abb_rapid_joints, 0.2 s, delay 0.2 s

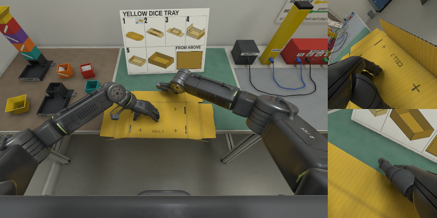R joints 57 19 -80 72 49 -55 65, 566 -2 818, -25 29 -92, 97 1 -26, 0, tips 54 80 67, 20 68 88, 4 70 94, -11 66 89, -27 58 76. L joints 37 35 -57 92 78 -64 -53, 453 80 822, 0 0 -100, 2 100 0, 81, tips 13 10 103, 18 -89 104, 4 -90 105, -11 -90 102, -24 -88 86. Torso joints 768. Base. Head 0 57. Camera 124 1 1425, 54 0 -84, 0 -100 0
T_ROB_R: MoveAbsJ [57.1,18.6,-79.9,72.4,48.9,-55.2,65.4], vmax, fine, tool0;
T_ROB_R: g_MoveTo 0.0;
T_ROB_R: Set_thumb [53.9,80.3,66.9];
T_ROB_R: Set_index [19.6,67.7,88.1];
T_ROB_R: Set_middle [4.2,70.4,93.7];
T_ROB_R: Set_ring [-10.7,66.0,89.1];
T_ROB_R: Set_little [-27.0,58.0,76.4];
T_ROB_L: MoveAbsJ [37.3,35.1,-57.0,92.1,78.2,-63.7,-53.4], vmax, fine, tool0;
T_ROB_L: g_MoveTo 80.6;
T_ROB_L: Set_thumb [12.6,10.2,103.4];
T_ROB_L: Set_index [17.6,-89.1,104.2];
T_ROB_L: Set_middle [4.3,-90.3,105.0];
T_ROB_L: Set_ring [-10.6,-90.0,102.1];
T_ROB_L: Set_little [-23.7,-87.9,85.7];
Set_torso [768.3];
Set_base [0.0,0.0,0.0];
Set_head [0.0,57.4];

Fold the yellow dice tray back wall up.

T_ROB_R: MoveAbsJ [56.8,19.1,-80.0,73.7,48.3,-55.5,66.2], vmax, fine, tool0;
T_ROB_R: Set_thumb [53.5,80.8,66.8];
T_ROB_R: Set_index [19.6,67.9,87.6];
T_ROB_R: Set_middle [4.2,70.3,93.6];
T_ROB_R: Set_ring [-10.7,65.9,89.1];
T_ROB_R: Set_little [-27.0,57.7,76.3];
T_ROB_L: MoveAbsJ [36.5,34.1,-57.5,89.9,77.5,-62.5,-54.8], vmax, fine, tool0;
T_ROB_L: Set_thumb [12.7,10.2,103.4];
T_ROB_L: Set_index [17.7,-89.1,104.2];
T_ROB_L: Set_middle [3.5,-89.9,105.4];
T_ROB_L: Set_ring [-10.6,-90.1,102.1];
Set_base [0.1,0.0,0.0];
Set_head [0.0,57.3];
